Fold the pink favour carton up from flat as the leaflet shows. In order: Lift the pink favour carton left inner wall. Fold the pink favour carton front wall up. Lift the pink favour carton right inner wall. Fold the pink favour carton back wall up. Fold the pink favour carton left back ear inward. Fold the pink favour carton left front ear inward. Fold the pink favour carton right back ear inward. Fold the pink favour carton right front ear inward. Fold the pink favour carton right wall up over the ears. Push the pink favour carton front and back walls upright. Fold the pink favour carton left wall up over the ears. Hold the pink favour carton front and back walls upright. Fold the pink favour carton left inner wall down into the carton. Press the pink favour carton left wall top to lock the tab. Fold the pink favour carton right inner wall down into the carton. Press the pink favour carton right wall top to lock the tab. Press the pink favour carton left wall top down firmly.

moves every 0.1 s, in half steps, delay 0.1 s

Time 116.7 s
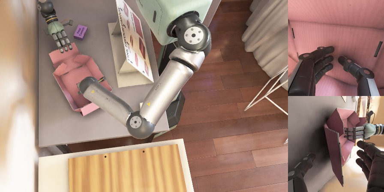C567 R424803441542548423523412457094t500443645i523555647m500556647r477555646e442722539 L455817389480593530550536421009t500513644i523487646m500487646r477487646e518725318

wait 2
R500500496
R501498494
R502498496
hold
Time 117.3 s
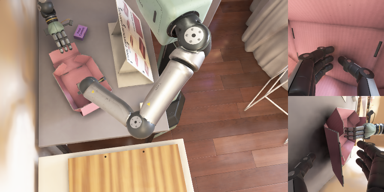C567 R423803440542548423523412457094t500443645i523555647m500556647r477555646e442722539 L455818389481593530550536421008t500513644i523487646m500487646r477487646e518725318

hold
R515502476502498501500
R526502455
R530500448504496502500
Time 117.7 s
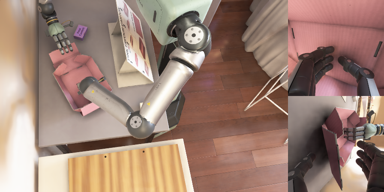C567 R427804434542549424524413457094t500443645i523555647m500556647r477555646e441723537 L455818389481593530550536421008t500513644i523487646m500487646r477487646e518725318

R526496450504494505500
R521490452504494505500
R520486454507494504500
R516482456507496504500
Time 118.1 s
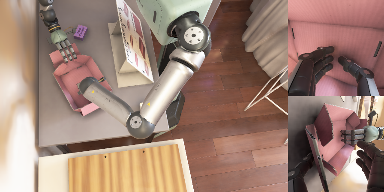C567 R431802426544553428528415455095t500443645i523555647m500556647r477555646e439724532 L455818389481593530550536421008t500513644i523487646m500487646r477487646e518725318

R515478458507498504500 Lt500519506
R519482460504500505500t500501499
R524488458503500504500e490498481
R526496459504500502500
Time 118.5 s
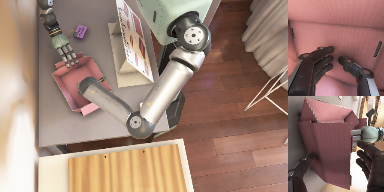C567 R434799417543557430530418451098t500440644i523555647m500556647r477555646e436724528 L455818389481593530550536421008t500513644i523487646m500487646r477487646e518725318

R526502459504500502500t500504500
R525508461501498503500t500507501
R525514461499498502500t500509502
R518512471498500499500t500511503 Lt500518506
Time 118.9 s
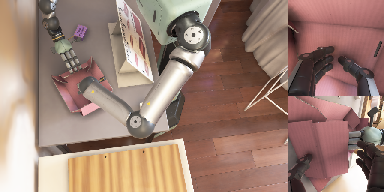C567 R438800412541562433532421448101t500437643i523555647m500556647r477555646e435725524 L455817389481594530550535421009t500514644i523487646m500487646r477487646e518725318

R512508481t500512503
R504502497t500514503
R495498513493498496500t500515503 Lt500516506
R484494530t500515502
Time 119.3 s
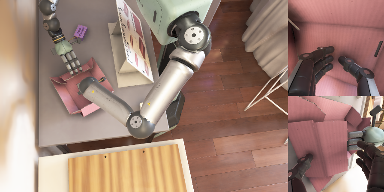C567 R437800412541562434533422447096t500442645i523555647m500556647r477555646e435724524 L455817389481594530550535421009t500514644i523487646m500487646r477487646e518725318

R474494545496500498500t500510502i500503500m500502500r500503500
R467492557504498502500t500504501 Lt500517506
R467486562510494507500m500501500r500502500
R476468553515490510500t500492500i500504500m500504500r500504500
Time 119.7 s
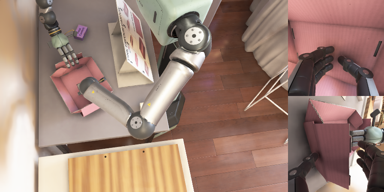C567 R431798423541565436536424446089t500450646i523557647m500557647r477557647e436720530 L455817389481594530550535421008t500513645i523487646m500487646r477487646e518725318

R486452540519484515500t500492499i500501500m500501500r500501500 Lt500517505
R495442522520478517500t500489499i500503500m500504500r500504500
R503438511522476518500t500494499i500500499m500500499r500501500
R507442504519474519500t500493499i500504500m500503500r500503500e474448464
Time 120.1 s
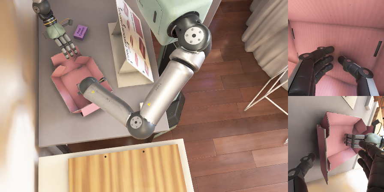C567 R430785430540579454554439442102t500440646i523559647m500559646r477560647e433710529 L455817389481594530550535421008t500513644i523487646m500487646r477487646e518725318

R506446501517472520500t500498499i500501500m500501500r500500499e476452460
R505456498513472518500t500495499i500504500m500504500r500503500
R506466492509472518500t500499500i500500499m500501500r500501500
R507478486504470518500t500495500i500503500m500503500r500504500
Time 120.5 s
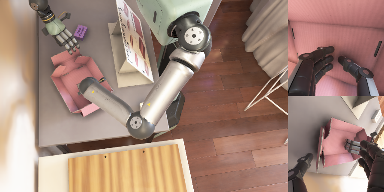C567 R431776429536588469573453451108t500437645i523562646m500562647r477562646e429702521 L455817389481594530550535421008t500513644i523487646m500487646r477487646e518725318

R508488481501470519500t500499500i500501500m500501500r500501500
R508494480498468517500t500496500i500504500m500503500r500504500 Lt500516504
R507496479496468516500t500499500i500501500m500501500r500501500e489478465
R508498480496468516500t500496500i500504500m500504500r500503500e491480466
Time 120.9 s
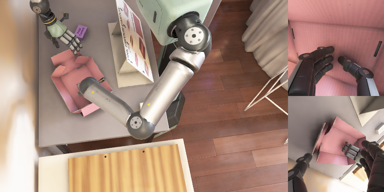C567 R432775425531592476588463472114t500433645i523565647m500565647r477565646e426698514 L455818389481594530550535421009t500513644i523487646m500487646r477487646e518725318

R509498478495468518500t500499500i500501500m500501500r500500501e490486468
R509502478493468517500t500496500i500503500m500503500r500504500e493490471
R512506477493468517500t500499500i500501500m500501500r500501500
R517512477495470518500t500496500i500504500m500504500r500504500
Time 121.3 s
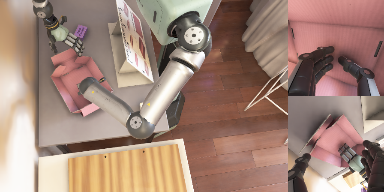C567 R435776420524595479596474495120t500430645i523568646m500568646r477568647e425695508 L455818389481593530550536421009t500513643i523487646m500487646r477487646e518724318

R519516476495470518500t500499500i500501500m500501500r500501500
R520518474495468518500t500496500i500503500m500503500r500504500 Lt500516506
R523522474494468520500t500499500i500501500m500501500r500501500
R526528473494470520500t500496500i500504500m500504500r500504500
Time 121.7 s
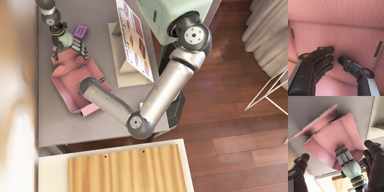C567 R438780415517597480598486517126t500427645i523571646m500571646r477571647e423696501 L455818389481593530550536421008t500513643i523487646m500487646r477487646e518724318

R527530474496470520500t500499500i500501500m500501500r500501500
R529532475496470520500t500496500i500503500m500503500r500503500
R530532473494470520500t500499500i500501500m500501500r500501500 Lt500516506
R529532475495470518500t500496499i500504499m500504499r500504499
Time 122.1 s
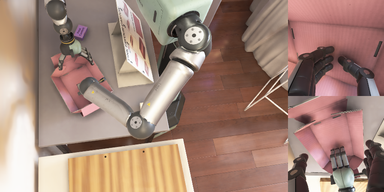C567 R444787409507598480592501539126t500424645i523574646m500574646r477575646e423698492 L455818389481593530550536421008t500513643i523487646m500487646r477487646e518724318

R526530476495470518500t500494497i500506497m500506497r500506497e502508458
R516518486496482512500t500491494i500509494m500509494r500509494
R505504494t500489493i500511493m500511493r500511493
Rt500488491i500512491m500512491r500512491
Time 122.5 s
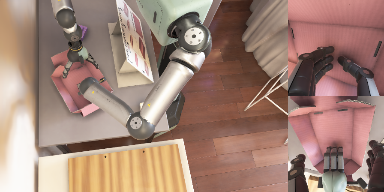C567 R447791405501598478585510551126t500417640i523582641m500582641r477583642e423699487 L455818389481593530550536421008t500513644i523487646m500487646r477487646e518725318

R501500503500500500500t500487491i500512492m500513492r500512492 Lt500517506
Rt500487490i500513492m500513492r500513492
Rt500487489i500513492m500513492r500513492
hold
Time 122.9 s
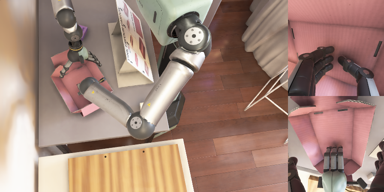C567 R448791405501598478585510551126t500403630i523598632m500598632r477599632e423699487 L455817389481593530550536421008t500513644i523487646m500487646r477487646e518725318

Rm500504497
R500502500
R509526500499500502500
R521556500497500505500 Lt500517506
